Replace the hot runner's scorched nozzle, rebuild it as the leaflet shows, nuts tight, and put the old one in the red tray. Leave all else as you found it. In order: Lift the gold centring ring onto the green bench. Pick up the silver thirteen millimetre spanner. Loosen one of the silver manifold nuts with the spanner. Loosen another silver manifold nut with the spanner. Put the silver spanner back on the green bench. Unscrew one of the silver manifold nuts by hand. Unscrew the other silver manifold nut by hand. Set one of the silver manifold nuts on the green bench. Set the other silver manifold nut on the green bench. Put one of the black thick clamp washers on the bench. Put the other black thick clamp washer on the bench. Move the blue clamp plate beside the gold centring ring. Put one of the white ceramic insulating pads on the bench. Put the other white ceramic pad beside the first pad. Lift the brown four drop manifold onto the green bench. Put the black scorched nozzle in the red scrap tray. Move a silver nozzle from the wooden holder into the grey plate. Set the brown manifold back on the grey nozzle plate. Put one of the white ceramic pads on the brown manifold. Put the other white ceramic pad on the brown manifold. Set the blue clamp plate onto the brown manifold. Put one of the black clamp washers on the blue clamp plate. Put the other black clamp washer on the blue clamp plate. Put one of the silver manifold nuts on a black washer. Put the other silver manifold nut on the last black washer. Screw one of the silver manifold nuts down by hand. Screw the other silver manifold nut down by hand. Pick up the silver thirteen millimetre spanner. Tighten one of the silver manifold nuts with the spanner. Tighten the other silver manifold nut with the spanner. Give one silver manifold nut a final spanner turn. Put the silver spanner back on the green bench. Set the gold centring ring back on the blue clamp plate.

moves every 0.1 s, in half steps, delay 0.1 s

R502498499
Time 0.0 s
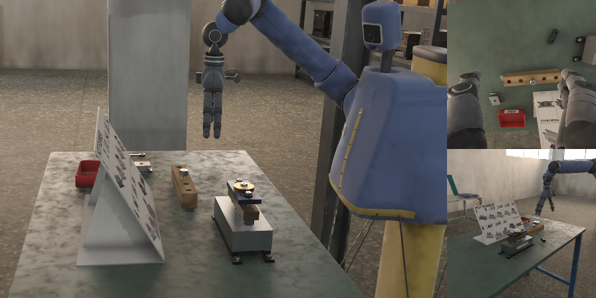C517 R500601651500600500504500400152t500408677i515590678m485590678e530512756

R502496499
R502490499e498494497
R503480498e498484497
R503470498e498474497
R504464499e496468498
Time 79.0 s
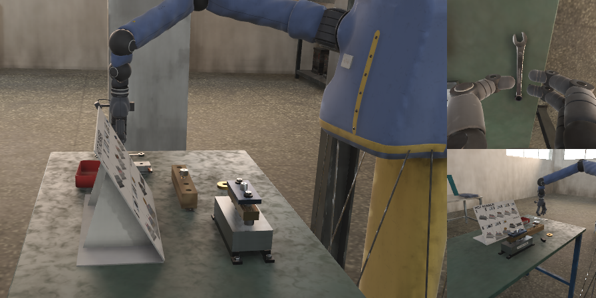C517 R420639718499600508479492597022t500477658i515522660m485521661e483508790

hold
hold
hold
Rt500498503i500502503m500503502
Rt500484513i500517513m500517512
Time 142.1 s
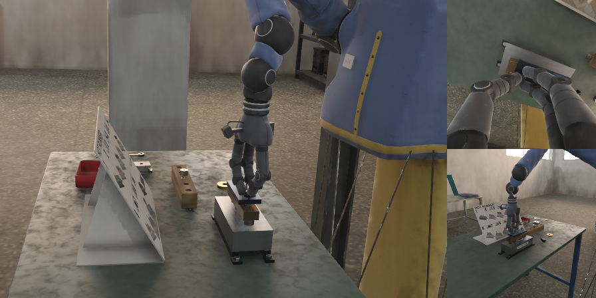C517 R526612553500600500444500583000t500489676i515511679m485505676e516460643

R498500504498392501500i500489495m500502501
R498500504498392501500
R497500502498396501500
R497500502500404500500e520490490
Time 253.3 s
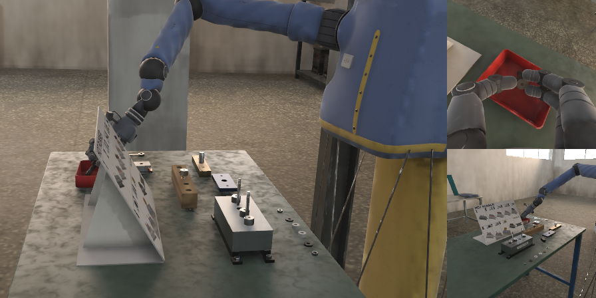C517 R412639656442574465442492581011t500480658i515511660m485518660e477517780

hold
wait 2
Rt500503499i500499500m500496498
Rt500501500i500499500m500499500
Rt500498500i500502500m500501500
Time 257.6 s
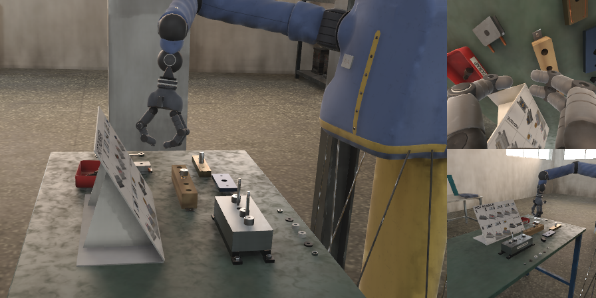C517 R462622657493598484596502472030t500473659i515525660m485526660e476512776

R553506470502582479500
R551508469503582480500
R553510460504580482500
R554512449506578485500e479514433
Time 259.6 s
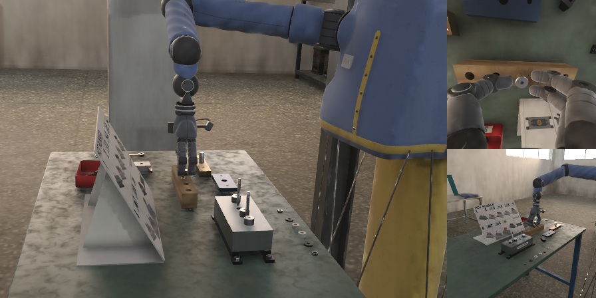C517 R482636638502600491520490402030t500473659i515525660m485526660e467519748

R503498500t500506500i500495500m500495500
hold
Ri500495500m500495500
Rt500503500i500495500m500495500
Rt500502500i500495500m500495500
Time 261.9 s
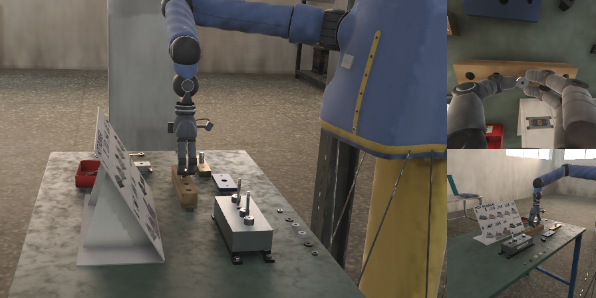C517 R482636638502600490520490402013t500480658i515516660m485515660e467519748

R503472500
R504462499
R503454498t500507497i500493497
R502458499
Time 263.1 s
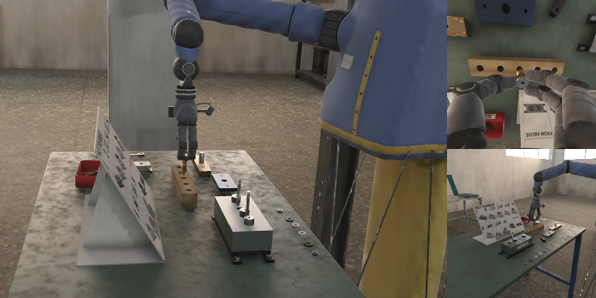C517 R482624638502600490520490403013t500481658i515516661m485515660e469512750

R529444455500472500500e506428455
R537428442501458502500e507430442
R543416427500448500500e508436431
R545414423500444500500e510440427
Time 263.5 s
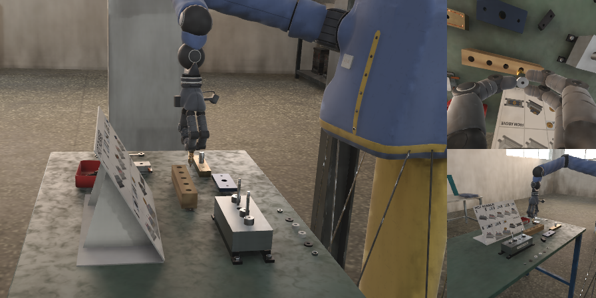C517 R488612628504599491543490410013t500481658i515516661m485515660e470499740

R548414418500442500500e514440419
R553418417500442500500e519442416
R555422413500440500500e522444410
R557426409500436500500e528444401
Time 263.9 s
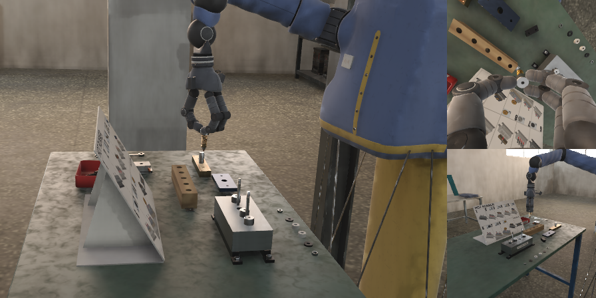C517 R498595611508599493576490436013t500481658i515516661m485515660e473486723

R559438405500434500500e533448395
R560448400500432500500e540452387
R561472399500432500500e541468381
R561500399500432500500e542486376
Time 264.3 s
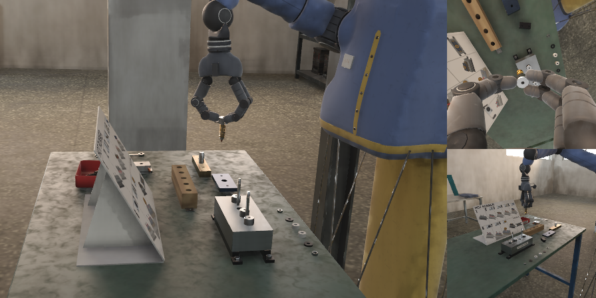C517 R509583591510599498597490479013t500481658i515516661m485515660e480473700

R555544411500442500500e533512385
R544580429498456501500e521538402
R531604454498474501500e503560428
R518614471e492574446
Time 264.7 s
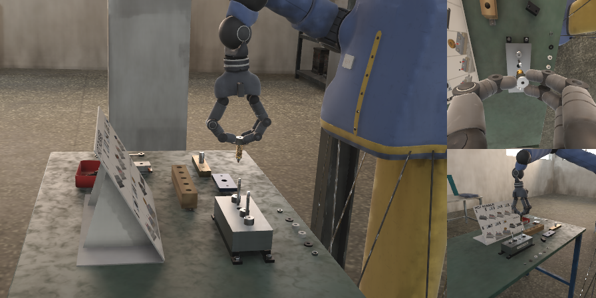C517 R519594573510599503598489518013t500481658i515516661m485515660e487474675

R509606486e486572468
R506592495e486562481
R503558500e488544491
R504532502e492528496
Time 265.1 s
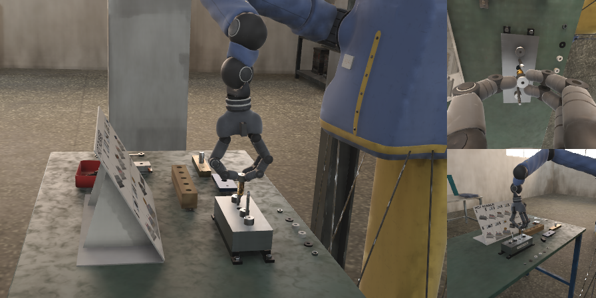C517 R521615570510599503597489520013t500481658i515516661m485515660e486487666

R503512500498500501500
R503504500
hold
hold
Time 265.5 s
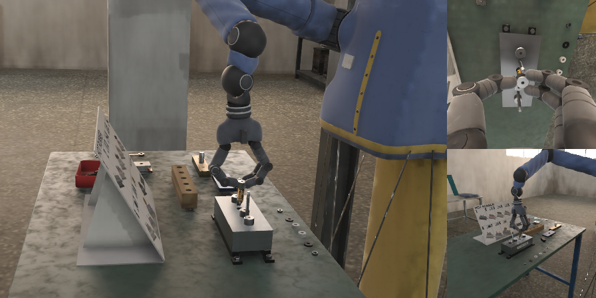C517 R521618570510599502597490520013t500481658i515516661m485515660e485491665

hold
hold
hold
R503498500
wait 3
R503498498
R502500496
R502504496
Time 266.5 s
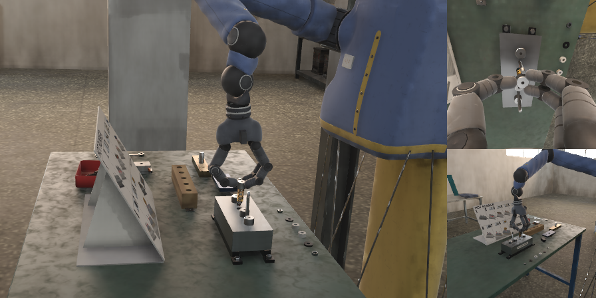C517 R521618570510599502597490520013t500481658i515516661m485515660e485491666

R503506498
R504506499
R503506500
R502512499
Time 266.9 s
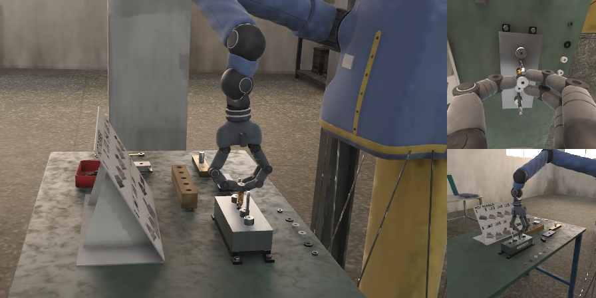C517 R521620570510599502597490520013t500481658i515516661m485515660e485492665

R502522499
R503530498
R503536500
R503536500t500506498i500493496m500494497
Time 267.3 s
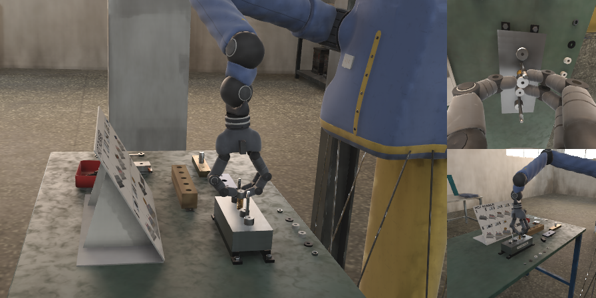C517 R521626570510599502597490520013t500481658i515516661m485515660e484495664

R503530500
R503520500
R503512500
R503504500
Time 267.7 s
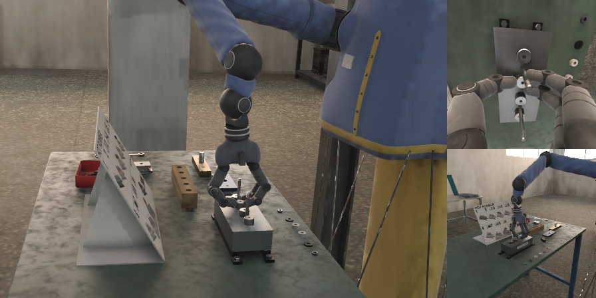C517 R521631570510599502597490520013t500481659i515516660m485515660e483500663

hold
hold
Rt500503498i500496498m500497498
Rt500500499i500499500m500499500
Rt500498500i500502500m500502500
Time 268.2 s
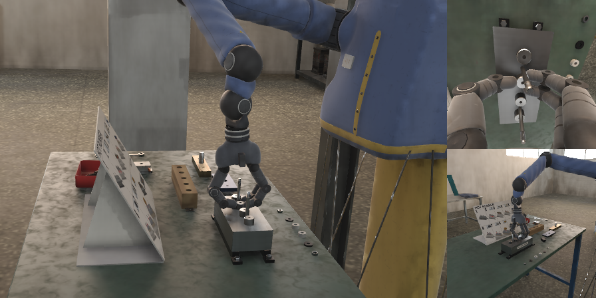C517 R521632570510599502597490520013t500480659i515516660m485515660e483500663

R502500499t500497500i500503500m500503500
Rt500496500i500504500m500504500
Rt500493500i500509500m500509500
Rt500495500m500510500
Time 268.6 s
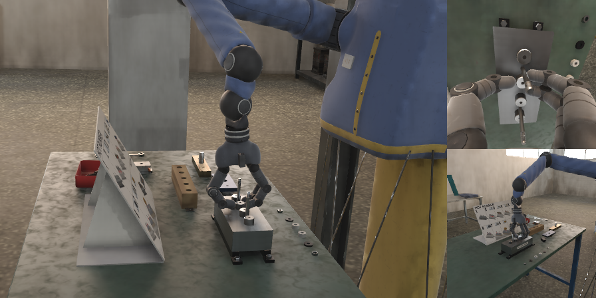C517 R521633570510599502597490520019t500477659i515519661m485518660e483501663

Rt500496500m500507500
R503498500t500497501m500502500
Rt500498501
Rt500499500
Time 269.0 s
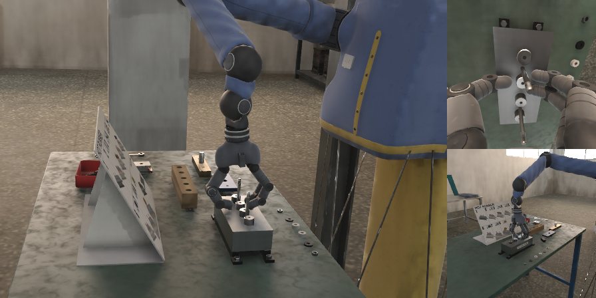C517 R521632570510599502597490520033t500471659i515526661m485527660e483501663

R502498499i500500499
hold
Rt500501500
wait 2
R504478499
R503456500t500496500i500505500m500504500e503472508
R500432507t500493500i500508500m500508500e503454518
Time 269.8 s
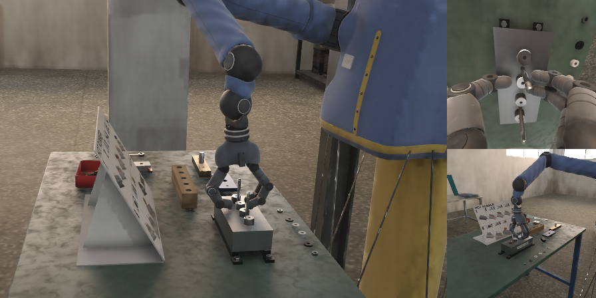C517 R521631570510599502597490520032t500472658i515526660m485526660e483500663

R498418521e500446533
R492408546e492440559
R485414574e484442582
R479434598501500502500t500499500
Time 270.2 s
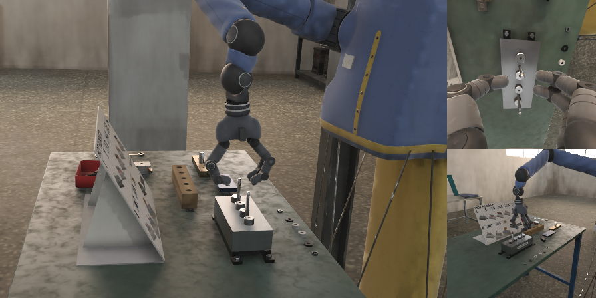C517 R520615575510600502598490520046t500465658i515534660m485534660e483488671

R476456611501500502500
R474476618501500502500
R475490619e476488614
R474500622501500502500e480490616
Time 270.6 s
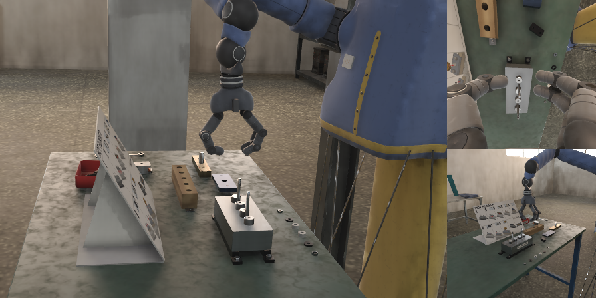C517 R515605597508600501598492520047t500465658i515534660m485534660e478480694

R474506622e484498615
R476514621e486508614
R474518618501500502500
R474522618502500503500
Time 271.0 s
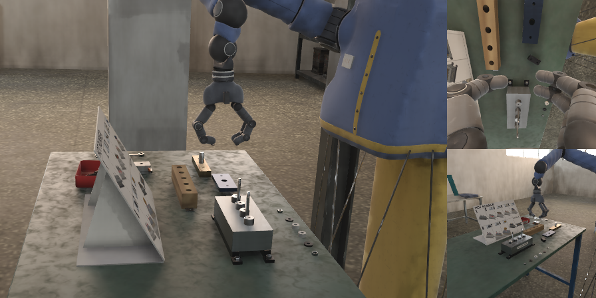C517 R510606623507600501598493520047t500465658i515534660m485534660e475479719

R475526619e496522618
R475528617501500502500e504522618
R475532617501500502500e508528620
R476534614502500503500e510534616
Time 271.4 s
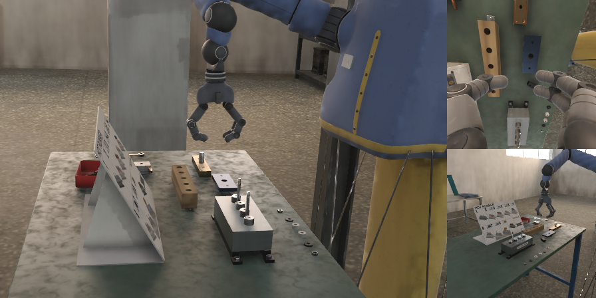C517 R504612649506600500598494520047t500465658i515534660m485534660e475483744

R477540615502500503500e515538619
R476542611500500503500e522540619
R476546611e528544619
R478550607502500503500
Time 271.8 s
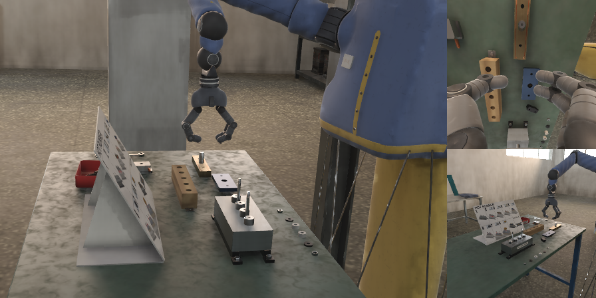C517 R499621673504600500598496520047t500464658i515534660m485534660e478490769

R481552594502500503500
R486548568
R491538542
R498518517
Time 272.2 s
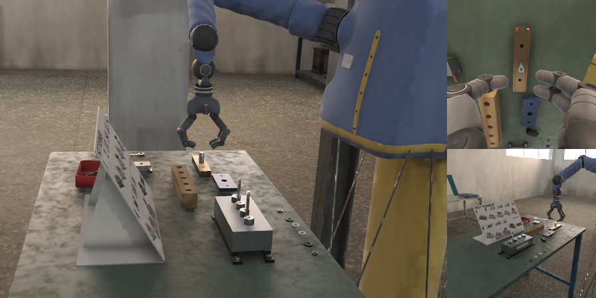C517 R495630691503600500598497520047t500464658i515534660m485534660e484500789

hold
hold
hold
hold
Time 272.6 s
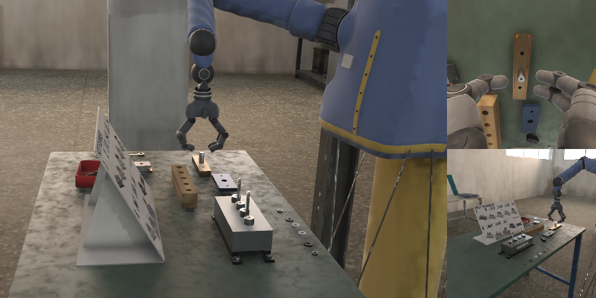C517 R494634695503600501598497520047t500465658i515534660m485534660e485502791

R503510500
R502524499e496532508
R502538499e494554512
R502546499
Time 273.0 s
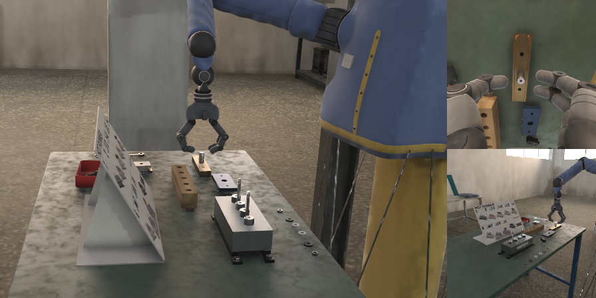C517 R494637695503600501598497520047t500465658i515534660m485534660e484505791

R503550500
R502544499
R503530500
R503518498
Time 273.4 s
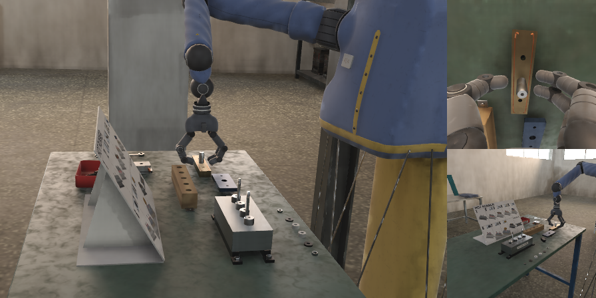C517 R494647695503600501598496520047t500464658i515534660m485534660e482513790

R503506498
hold
hold
Rt500504500i500495500m500495500
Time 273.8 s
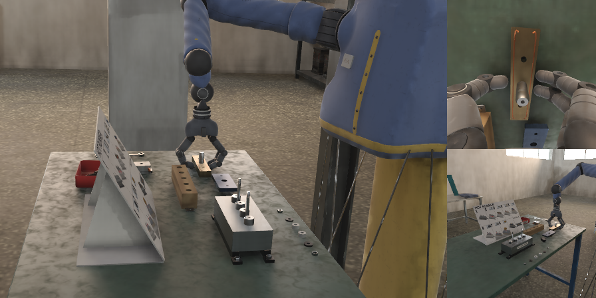C517 R494650695503600501598497520047t500464658i515534660m485534660e482515789

R502498499
Ri500495500m500495500
Rt500505500i500495500m500495500
Rt500505500i500495500m500495500
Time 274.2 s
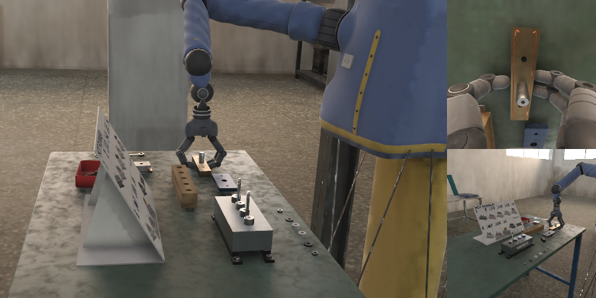C517 R494650695503600501598497520039t500468658i515529660m485529660e482515789

Ri500501500m500500499
Rt500501499i500498499m500497499
Rt500508495i500491496m500491496
Rt500514493i500485494m500485494
Rt500516492i500485493m500484493
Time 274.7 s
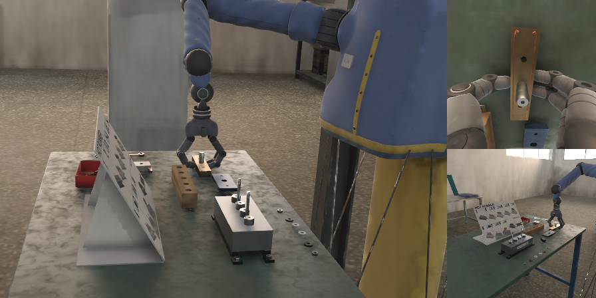C517 R494650695503600501598497520033t500472658i515527660m485527660e482515789

Rt500517492i500484494m500484493
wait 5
R502494499
R502488499
R502482499
R503474498
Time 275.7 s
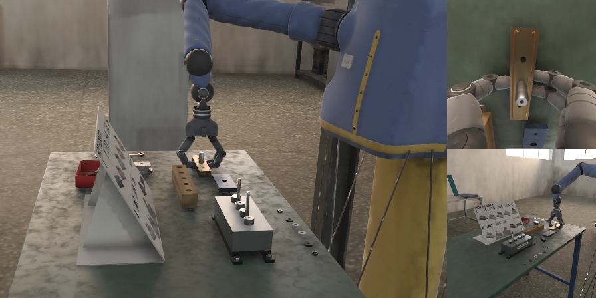C517 R494650695503600501598497520032t500472658i515526660m485526660e482515789

R503470498
R504472499
R503472500
Re506488508
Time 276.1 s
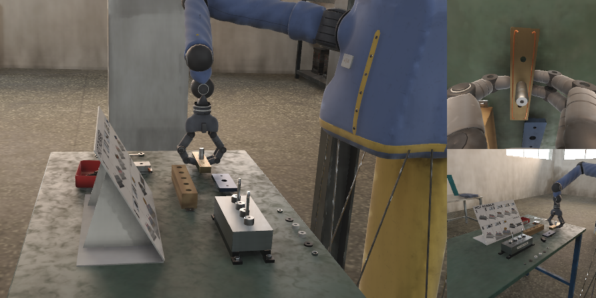C517 R494646695503600501598497520032t500472658i515526660m485526660e482514790

hold
hold
hold
hold
R504482489
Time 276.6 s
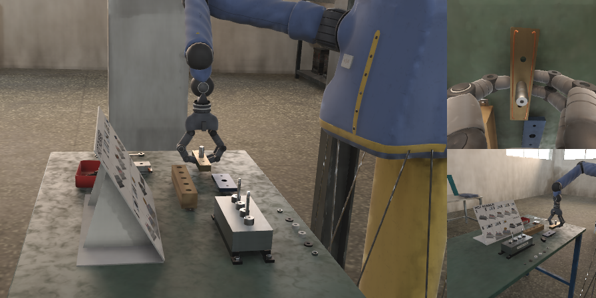C517 R494645695503600501598497520032t500472658i515526660m485526660e483512790

R509474478498500501500
R511466459
R517462442
R519456423e474472422
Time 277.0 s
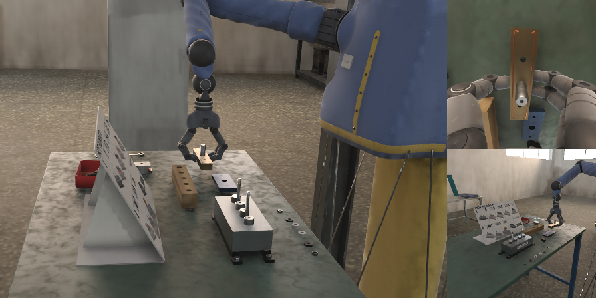C517 R495641689503600500598498520032t500472658i515526660m485526660e481510787

R522454413e472468411
R524454409e476472408
R524454409500500500500e479472413
R524456412e484474412
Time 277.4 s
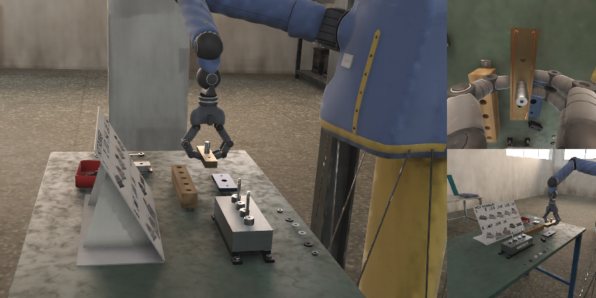C517 R499634671502600501598498520032t500472658i515526660m485526660e474504768

R524456409e486476412
R524458409e491476412
R524460409e495474411
R524458409e498478414
